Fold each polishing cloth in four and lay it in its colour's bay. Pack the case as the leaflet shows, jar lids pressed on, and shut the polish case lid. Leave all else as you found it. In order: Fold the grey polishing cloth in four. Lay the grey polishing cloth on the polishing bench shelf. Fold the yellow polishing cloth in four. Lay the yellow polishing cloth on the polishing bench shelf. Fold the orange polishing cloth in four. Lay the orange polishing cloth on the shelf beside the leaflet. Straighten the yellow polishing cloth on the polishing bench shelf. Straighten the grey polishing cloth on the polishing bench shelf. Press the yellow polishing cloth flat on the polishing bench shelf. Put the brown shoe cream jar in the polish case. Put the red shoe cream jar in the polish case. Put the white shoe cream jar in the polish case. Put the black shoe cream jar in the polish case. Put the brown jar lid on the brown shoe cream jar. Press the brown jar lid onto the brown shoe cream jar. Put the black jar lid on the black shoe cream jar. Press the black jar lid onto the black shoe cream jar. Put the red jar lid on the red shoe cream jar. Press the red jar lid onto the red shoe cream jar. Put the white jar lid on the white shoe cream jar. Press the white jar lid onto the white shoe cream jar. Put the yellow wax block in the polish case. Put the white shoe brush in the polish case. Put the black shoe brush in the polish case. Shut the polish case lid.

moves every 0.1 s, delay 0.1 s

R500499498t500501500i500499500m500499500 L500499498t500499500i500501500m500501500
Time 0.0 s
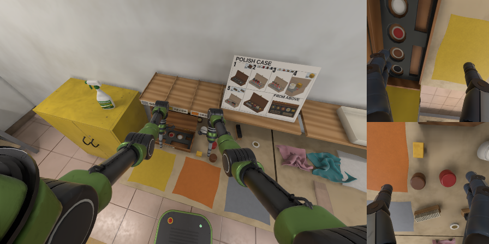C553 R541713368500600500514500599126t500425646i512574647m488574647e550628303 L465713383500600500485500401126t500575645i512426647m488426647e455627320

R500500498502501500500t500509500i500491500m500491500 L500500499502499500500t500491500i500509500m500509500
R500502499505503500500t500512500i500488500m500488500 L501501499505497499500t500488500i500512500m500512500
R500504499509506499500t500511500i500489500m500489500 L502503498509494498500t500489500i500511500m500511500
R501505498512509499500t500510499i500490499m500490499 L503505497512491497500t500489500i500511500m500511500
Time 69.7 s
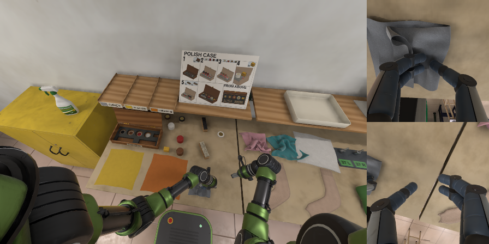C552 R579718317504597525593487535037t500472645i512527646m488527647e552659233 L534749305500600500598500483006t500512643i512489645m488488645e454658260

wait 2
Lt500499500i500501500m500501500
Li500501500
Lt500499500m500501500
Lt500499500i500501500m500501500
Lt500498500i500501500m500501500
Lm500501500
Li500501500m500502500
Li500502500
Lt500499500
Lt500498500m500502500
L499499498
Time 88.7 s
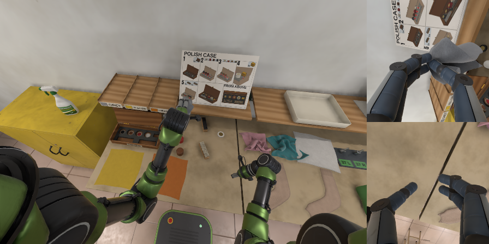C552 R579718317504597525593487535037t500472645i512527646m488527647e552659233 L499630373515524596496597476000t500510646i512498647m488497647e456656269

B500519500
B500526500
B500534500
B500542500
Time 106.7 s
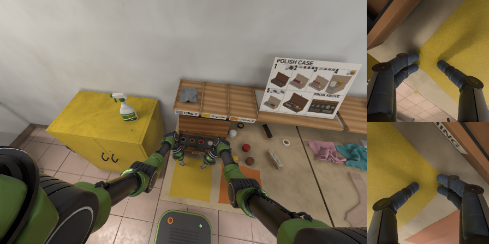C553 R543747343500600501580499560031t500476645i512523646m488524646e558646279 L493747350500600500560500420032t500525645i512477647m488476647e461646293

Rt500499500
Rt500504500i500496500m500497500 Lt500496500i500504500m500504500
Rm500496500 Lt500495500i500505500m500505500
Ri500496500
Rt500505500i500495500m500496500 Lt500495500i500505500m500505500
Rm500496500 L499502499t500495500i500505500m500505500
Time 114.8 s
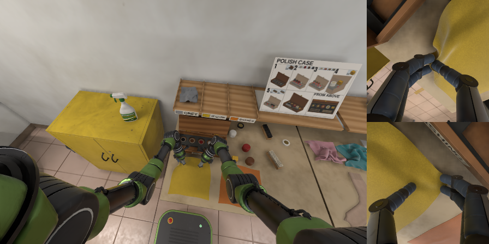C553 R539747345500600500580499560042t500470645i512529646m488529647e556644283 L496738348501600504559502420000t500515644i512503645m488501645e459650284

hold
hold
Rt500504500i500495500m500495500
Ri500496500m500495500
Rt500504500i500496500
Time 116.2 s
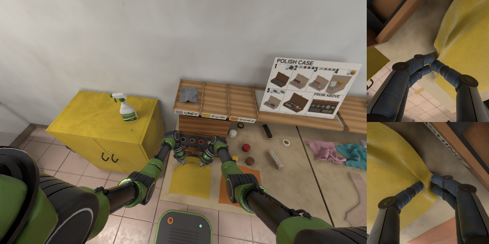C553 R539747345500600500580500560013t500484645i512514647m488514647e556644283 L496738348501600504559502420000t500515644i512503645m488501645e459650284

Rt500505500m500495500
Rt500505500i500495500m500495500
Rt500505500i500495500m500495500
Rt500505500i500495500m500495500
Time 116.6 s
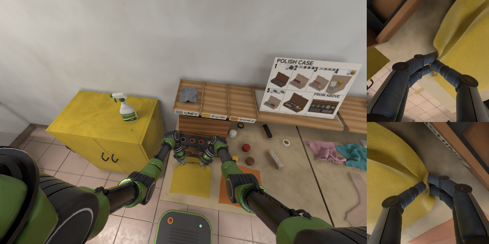C553 R539747345500600500580500560003t500489645i512509647m488510647e556644283 L496738348501600504559502420000t500515644i512503645m488501645e459650284

Rt500505500i500495500m500495500
Rt500505500i500495500m500495500
Rt500506500i500495500m500495500
Rt500503499i500497499m500497499
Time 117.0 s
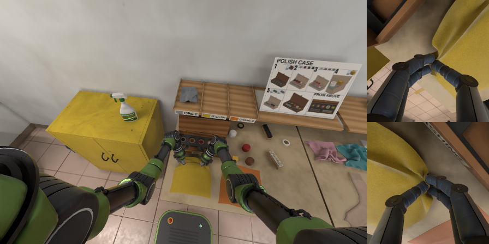C553 R539747345500600500580500560000t500492646i512505648m488505647e556644283 L496738348501600504559502420000t500515644i512503645m488501645e459650284

Rt500508496i500493497m500494497
Rt500512495i500490496m500491496
R501500497t500512495i500490496m500491496 L500498500
R500494496501500500500 L499493501502500500500
R499486494502500499500 L499487501503500499500
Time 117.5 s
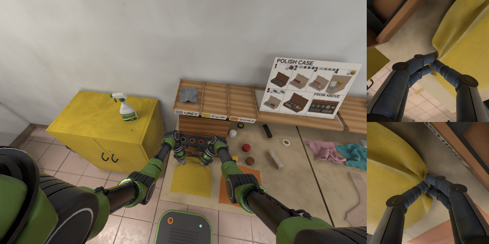C553 R539746345500600500580500560000t500493647i512504648m488505647e556644282 L496738349501600504559502420000t500515644i512503645m488501645e459650284

R498476492504500499500 L498480499506500499500
R497469490505500499500 L499474497508500499500
R497466489507500499500 L499471495509500499500
R497465489508500499500 L500470495509500499500
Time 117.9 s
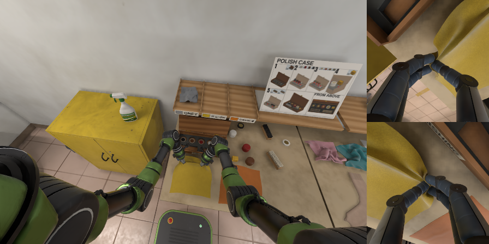C554 R539741343501600504580497560000t500493646i512504648m488505647e556649272 L495733348502600509560506420000t500515644i512503645m488501645e457652278

R497465491509500499500 L500470494509500498500
R497464492509500499500 L500470493510500498500
R498464492510500498500 L500470493510500498500
R499463490511500498500 L499470493510499499500
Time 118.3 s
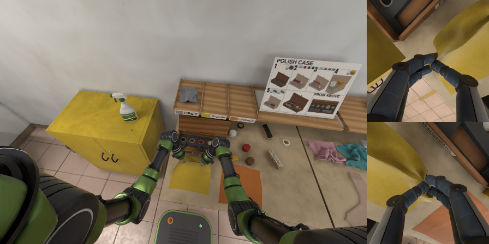C553 R538728341502599514580490559000t500494646i512504648m488505647e557653260 L495722348504598521560514421000t500515644i512503645m488501645e455654270

R499463490512500498500 L499470494509499499500
R499463491511500498500 L499470495509500499500
R499463492511500498500 L499470497509500499500
R500464495510500499500 L499470499508500499500
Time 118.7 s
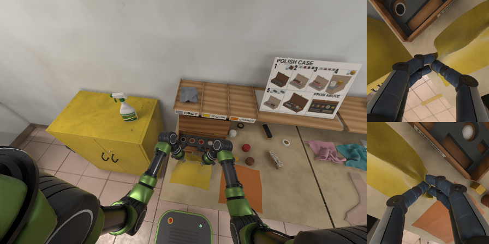C553 R538716339504596527580481557000t500494646i512504648m488505647e557655249 L495712346505595531560522423000t500515644i512503645m488501645e452656262

R500464498510500499500 L500470501508500499500
R500465500510500499500 L500470501508500499500
R500465500510500498500 L500469501508500499500
R500464501509500498500 L500469501508500499500
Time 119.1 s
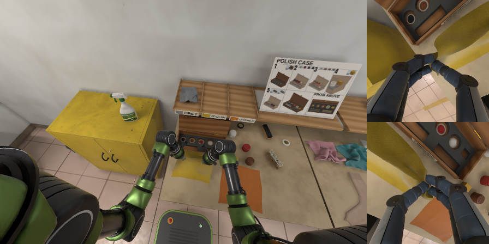C553 R538705338505593537579473555000t500494646i512504648m488505647e558656242 L495703347506592539561528426000t500515644i512503645m488501645e451656258

R499464501509500498500 L500469501508500499500
R499466501509500499500 L500471501507500499500
R499471501507500499500 L500476501506500499500
R500480500505500499500 L500483500504500499500
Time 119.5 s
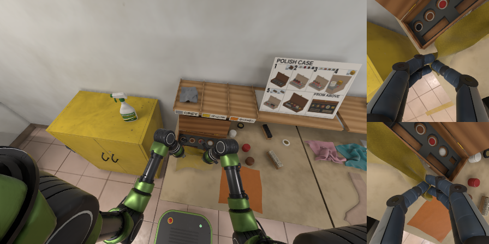C553 R538693339507588547579467552000t500494646i512504648m488505647e558656239 L495693348507588547561533428000t500515644i512503645m488501645e450656256

R500493497 L500495496
R499505493501500500500 L499505492500500500500
R498515488499500501500 L498514487499500500500
R497520484497500501500 L498519484497500500500
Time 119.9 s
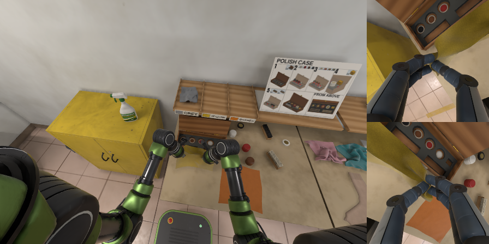C553 R537691338507587549579465551000t500494646i512504648m488505647e558656237 L495692347507587549561535429000t500515644i512503645m488501645e449656254

R496522481496500501500 L497522482496500500500
R496522480496500500500 L497522481496500501500
R497522480496500500500 L497522481496500501500
R497522481496500501500 L497522481496500501500
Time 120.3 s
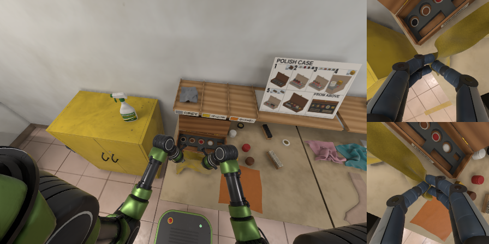C553 R536698333507589545579467552000t500494646i512504648m488505647e559656233 L494699341507589545561532428000t500515644i512503645m488501645e448656250

R497522480495500501500 L497522481495500501500
R497521481495500501500 L497523481495500500500
R497521481495500501500 L497523481495500500500
R497521480495500501500 L496523480495500501500
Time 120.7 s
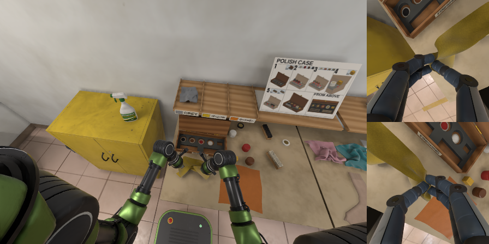C553 R535706327506591541579471554000t500494646i512504648m488505647e560656229 L493706335506591540561529426000t500515644i512503645m488501645e446656247

R497522480495500501500 L497522479495500501500
R497522480495500501500 L497522479495500501500
R498522480495500501500 L497521480495500501500
R498522480494500501500 L497521480494500501500
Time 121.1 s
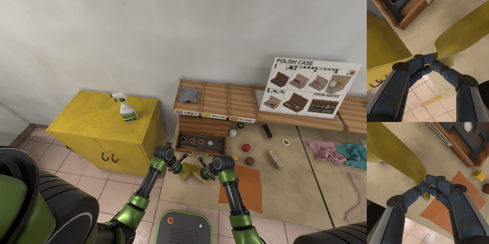C553 R535713321505593536580475555000t500494646i512504648m488505647e560655226 L492714329505593535561525424000t500515644i512503645m488501645e445656244

R498522480494500501500 L497522480494500500500
R498522480494500501500 L497522480494500500500
R498522480495500500500 L497523480494500501500
R497521481495500500500 L497522481495500501500
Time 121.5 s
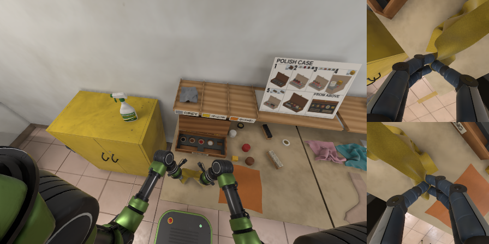C553 R534720315504596529580479557000t500494646i512504648m488505647e561655224 L491721323505596529560520423000t500515644i512503645m488501645e444655242

R497517484496500501500 L498518484496500501500
R498512488497500501500 L498513488497500500500
R499507492
R500503496499500500500
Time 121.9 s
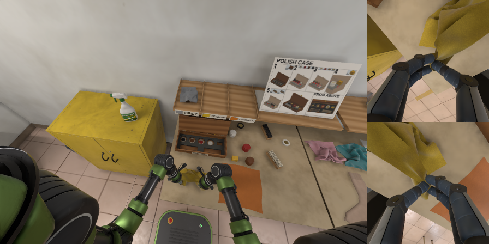C553 R533726310504597525580482557000t500494646i512504648m488505647e561655222 L491727318504597525560517422000t500515644i512503645m488501645e443655241

hold
hold
hold
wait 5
R500495503502498499500 L501495502502502501500
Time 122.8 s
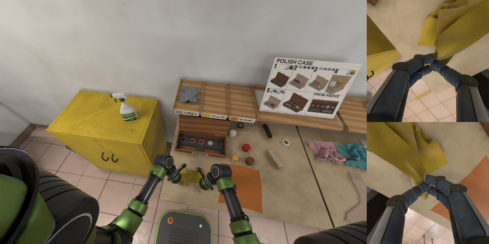C553 R533726309504597524580482558000t500494646i512504648m488505647e561655222 L491727318504597524560517422000t500515644i512503645m488501645e443655240

R501491506505496498500 L501490506505504501500
R501485511508494496500 L502484511509507502500
R502481514510492495500 L502480514511508502500
R502479516511491494500 L503477516512509502500
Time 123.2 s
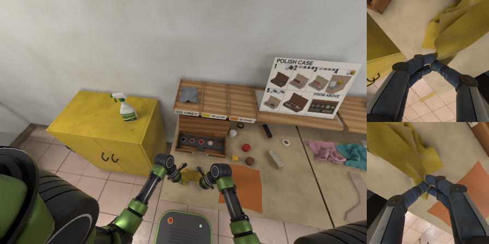C553 R534724311505596529577478559000t500494646i512504648m488505647e561655222 L491725320504596528557521421000t500515644i512503645m488501645e443655240

R502478517511490494500 L502476517513510503500
R502478517512490494500 L502476517513510503500
R502477517512490494500 L502476517513510503500
R503477517512490493500 L502477517513510503500
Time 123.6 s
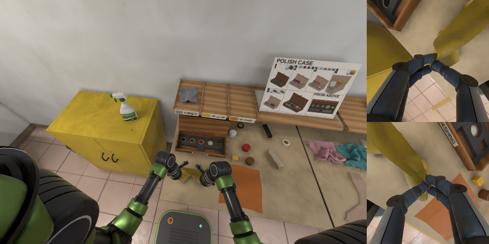C553 R534716318507590542568464564000t500494646i512504648m488505647e562655222 L492716326505591542547535419000t500515644i512503645m488501645e442655240

R503478517511490493500 L503478517513510503500
R503478517511490493500 L503479517513510503500
R503480517510490493500 L504479517512511503500
R503481517510489493500 L504480517512511504500
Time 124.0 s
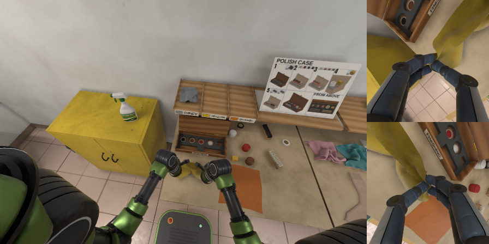C553 R535709324508584554557452566000t500494646i512504648m488505647e562655222 L493709332508584554536548420000t500515644i512503645m488501645e442655240

R503483517509488492500 L504481517511511505500
R503484516509488492500 L503483517511512505500
R503484516508488492500 L502484516510512505500
R503484516508488492500 L502483515510512505500
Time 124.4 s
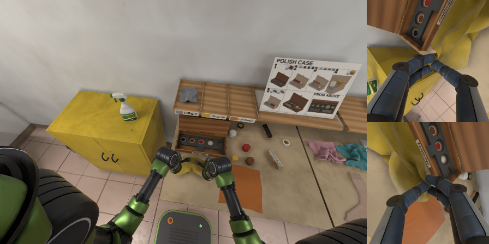C553 R536704330507577563544441567000t500494646i512504648m488505647e562655223 L494703338511577562523559423000t500515644i512503645m488501645e442655241

R503484516508488492500 L502483515510512506500
R503485515508488492500 L502483515510512506500
R503485515508488492500 L502483515510512506500
R504484516508488491500 L502483515511512505500
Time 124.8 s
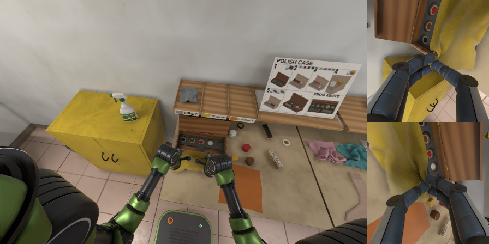C553 R537699335504571571529432567000t500494646i512504648m488505647e562655225 L495698344516571569509568427000t500515644i512503645m488502645e443655243

R504484516508488491500 L502483515511512505500
R504484516508489492500 L502483515510512505500
R503484515509489492500 L501483516510511505500
R503484515509488492500 L501483516510511505500
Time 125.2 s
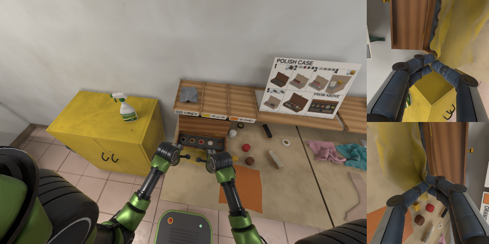C553 R538693341501564577514424563000t500494646i512504648m488505647e561655226 L496692349522564574495576435000t500515644i512503645m488502645e444655244

R503484515508488492500 L502483515510511505500
R503486513507490493500 L502485512509510505500
R502489510505493495500 L502488509507508504500
R502493506503496497500 L501492505
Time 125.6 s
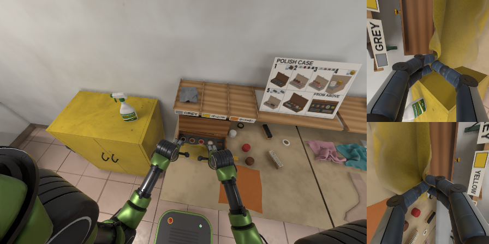C553 R539689346496557582500418557000t500494646i512504648m488505647e561655227 L496687354528557577484582445000t500515644i512503645m488502645e445656245

R501496502502498498500 L500496502
hold
hold
R500499499
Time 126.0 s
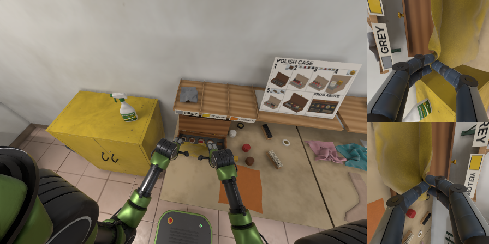C553 R540688347495556583497417555000t500494646i512504648m488505647e560656228 L497686355529556578481583447000t500515644i512503645m488502645e445656245

hold
hold
hold
hold
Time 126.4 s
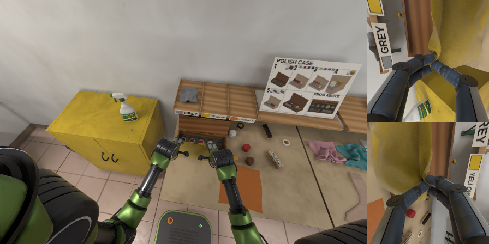C553 R540687348495555583497417555000t500494646i512504648m488505647e560656228 L497686355529556578481583447000t500515644i512503645m488502645e445656246

hold
hold
hold
hold
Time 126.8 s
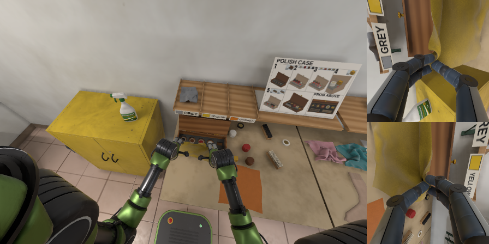C553 R540687348495555583497417555000t500494646i512504648m488505647e560656228 L497686355529556578481583447000t500515644i512503645m488502645e445656246

hold
hold
hold
hold
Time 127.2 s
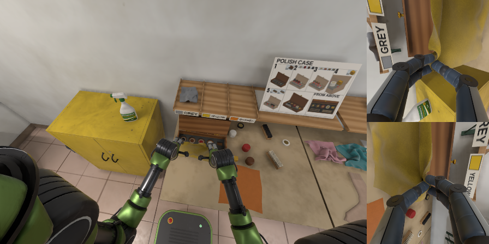C553 R540687348495555583497417555000t500494646i512504648m488505647e560656228 L497686355529556578481583447000t500515644i512503645m488502645e445656246

hold
hold
hold
hold
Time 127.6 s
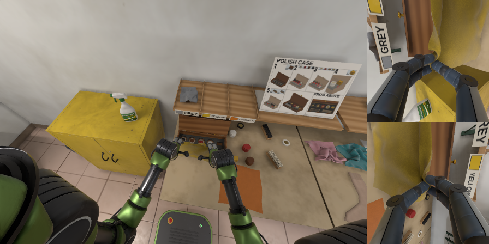C553 R540687348495555583497417555000t500494646i512504648m488505647e560656228 L497686355529556578481583447000t500515644i512503645m488502645e445656246

hold
hold
hold
hold
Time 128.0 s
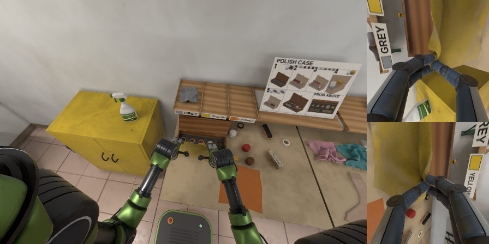C553 R540687348495555583497417555000t500494646i512504648m488505647e560656228 L497686355529556578481583447000t500515644i512503645m488502645e445656246

R499504495499500500500 L499504496
R499508491 L499509492499500500500
R497513486498500500500 L499514486498500501500
R497516482497500500500 L498517483498500501500
R496517479497500500500 L497518480497500501500
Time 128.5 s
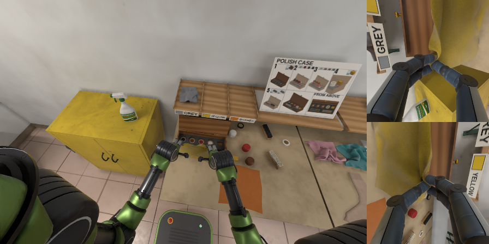C553 R539689346495556583497417556000t500494646i512504648m488505647e561655226 L496688354529557577481582447000t500515644i512503645m488502645e444656244

R496517477497500500500 L496518477497500501500
R496516476497500500500 L496516475497500501500
R496515475497500500500 L497514474497501501500
R495513474497499500500 L497513473497501501500
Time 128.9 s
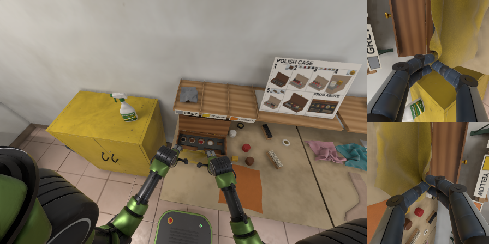C553 R538695339495559580497419559000t500494646i512504648m488505647e563655222 L495694347528560575480580444000t500515644i512503645m488502645e441655240

R495513474497500500500 L497512473497500501500
R495513474496500500500 L496512473497500501500
R496513474496500499500 L496513473497500501500
R496514474496500499500 L496514474496500502500
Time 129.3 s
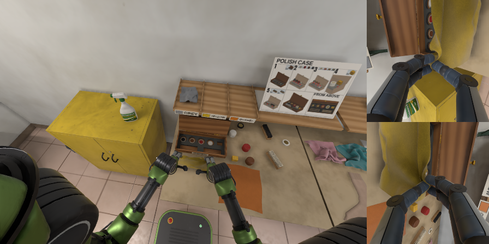C553 R537700331495562578497422562000t500494646i512504648m488505647e565653216 L495699338527562573479578441000t500515644i512503645m488502645e437654235

R496515474496500500500 L496516475496500502500
R496515475496500500500 L496516475496500502500
R496515475496499500500 L496516474496500501500
R497514475496499500500 L496515475496500501500
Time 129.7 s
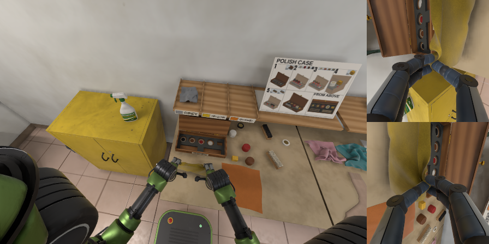C553 R535705323496566575496425566000t500494646i512504648m488505647e568652212 L493704330526566570477575438000t500515644i512503645m488502645e434652231

R497514474496500500500 L496515475496500501500
R496514474496500500500 L496515475496500501500
R496515475496500500500 L497516474496501501500
R496516475496500500500 L496517475496501501500
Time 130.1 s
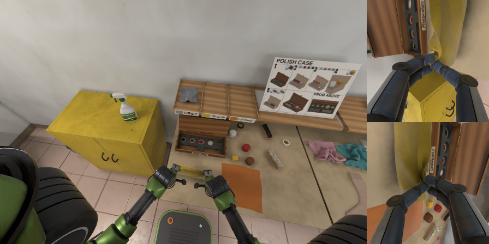C553 R534710315495569572496427569000t500494646i512504648m488505647e572650209 L492709322525569568477572435000t500515644i512503645m488502645e429651228

R497516475496500500500 L496517475497500502500
R497516475496500500500 L495516476497500502500
R497515475496500500500 L496515476496500502500
R496515476496500500500 L496516476496500501500
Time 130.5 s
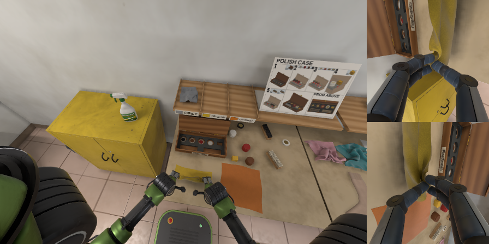C553 R533715307496572569496430572000t500494646i512504648m488505647e576649206 L491714314524572565475569432000t500515644i512503645m488502645e425649226

R496516476496500499500 L496517475496500501500
R497517476496500499500 L496517475496500501500
R497517477496500500500 L496516475496500501500
R497517476496500500500 L497515475496500501500
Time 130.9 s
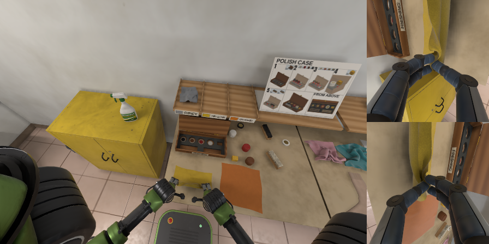C553 R532719300496574567496433574000t500494646i512504648m488505647e580648206 L490719308523575562474566430000t500515644i512503645m488502645e421648226

R497516476496499500500 L497514476496500501500
R497514479 L498512480497500501500
R498510484497500500500 L498510484498501501500
R499506491498500500500
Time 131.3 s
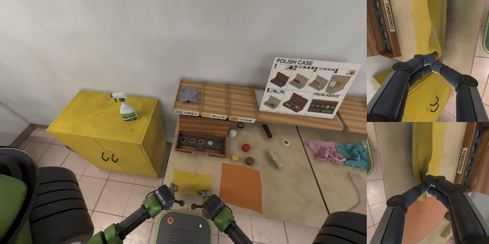C553 R531725291496577563495437577000t500494646i512504648m488505647e584647206 L489725299522578559474563427000t500515644i512503645m488502645e416646227

R500503495 L499503495
hold
hold
hold
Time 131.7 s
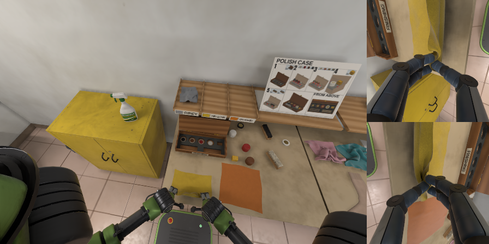C553 R531727289496578562495438578000t500494646i512504648m488505647e586646206 L488726296522578558473562426000t500515644i512503645m488502645e415646228

R500500500
hold
R501500503499501501500 L501500504499498500500
R503500508498503502500 L503500509498497500500
R505500513496505502500 L505500514496495499500
R507500518495507503500 L506500518495494499500
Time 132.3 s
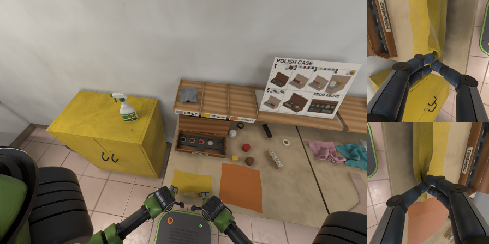C553 R531727290496579561496439579000t500494646i512504648m488505647e584647206 L489726297521579557474561425000t500515644i512503645m488502645e416646228

R507500519494508504500 L507501521494493498500
R507501519494509504500 L507502522493492498500
R506502518494509504500 L506503521493492498500
R505504517493510504500 L505504520493491499500
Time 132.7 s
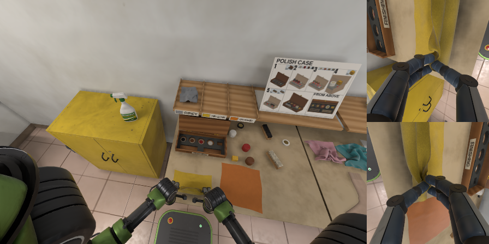C553 R533727296498583556507444583000t500494646i512504648m488505647e576649206 L491727304518583553482556419000t500515644i512503645m488502645e424649229

R504506516493510504500 L504506518492490499500
R503506515493510504500 L503507517492490499500
R502507514493510503500 L503508515492490498500
R502507514492511503500 L502508514492489498500
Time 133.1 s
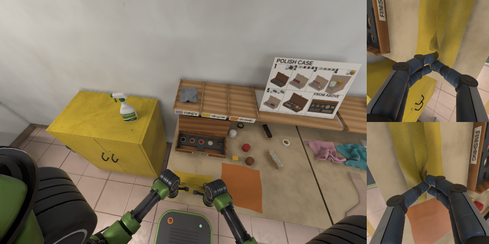C553 R535729301500587549518452586000t500494646i512504648m488505647e570651210 L492729310514587548491549413000t500515644i512503645m488502645e432652233

R502507514492511504500 L502508514491489498500
R502507514492511504500 L502508514491489498500
R501508513493511504500 L502509514491489499500
R501509512493511503500 L502509512491489499500
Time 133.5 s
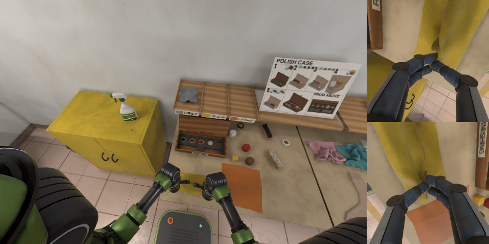C553 R535732306502591541531460586000t500494646i512504648m488505647e565654217 L493732315511591540503540409000t500515644i512503645m488502645e438654238

R501509511493510503500 L502509512492489499500
R501510511492510503500 L502509511492489499500
R501510510492510503500 L502510511491489499500
R502511511492511503500 L502510511491489500500
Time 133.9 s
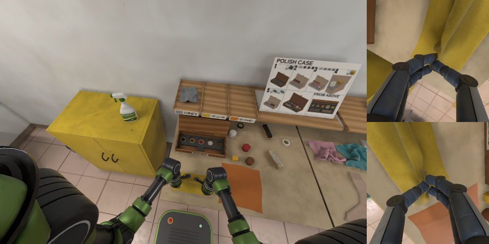C553 R536735309503594533542469585000t500494646i512504648m488505647e562655224 L493735318507594533515531406000t500515644i512503645m488502645e443655244

R502511511492510503500 L502511511491490500500
R502513510492510503500 L502512511491490500500
R502514509491509503500 L502514510491491500500
R502515508491508503500 L502516509491491500500
